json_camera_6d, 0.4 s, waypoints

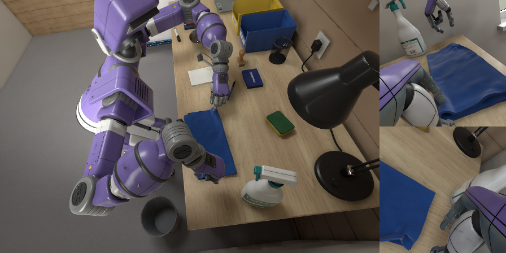R 50 154 586, -15 62 77, 99 12 9, 17, tips 15 24 125, 15 69 125, 6 44 74, -10 41 66. L 102 -93 794, -13 69 72, -16 -73 67, 17, tips 15 -24 125, 15 -69 125, 6 -43 74, -10 -40 66. Camera 672, -10 -52 -85
{"right": {"position": [0.050, 0.154, 0.586], "rotation": [0.034, -0.777, 0.628, 0.988, 0.119, 0.094], "gripper": 0.017, "thumb": [0.015, 0.024, 0.125], "index": [0.015, 0.069, 0.125], "middle": [0.006, 0.044, 0.074], "ring": [-0.010, 0.041, 0.066]}, "left": {"position": [0.102, -0.093, 0.794], "rotation": [-0.978, 0.033, -0.205, -0.164, -0.727, 0.667], "gripper": 0.017, "thumb": [0.015, -0.024, 0.125], "index": [0.015, -0.069, 0.125], "middle": [0.006, -0.043, 0.074], "ring": [-0.010, -0.040, 0.066]}}

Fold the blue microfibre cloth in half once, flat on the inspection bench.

{"right": {"position": [0.050, 0.154, 0.586], "rotation": [0.034, -0.777, 0.628, 0.988, 0.119, 0.094], "gripper": 0.017, "thumb": [0.015, 0.024, 0.125], "index": [0.015, 0.069, 0.125], "middle": [0.006, 0.044, 0.074], "ring": [-0.010, 0.041, 0.066]}, "left": {"position": [0.103, -0.087, 0.796], "rotation": [-0.986, -0.005, -0.165, -0.128, -0.602, 0.788], "gripper": 0.020, "thumb": [0.015, -0.022, 0.125], "index": [0.015, -0.071, 0.125], "middle": [0.006, -0.044, 0.075], "ring": [-0.010, -0.040, 0.067]}}
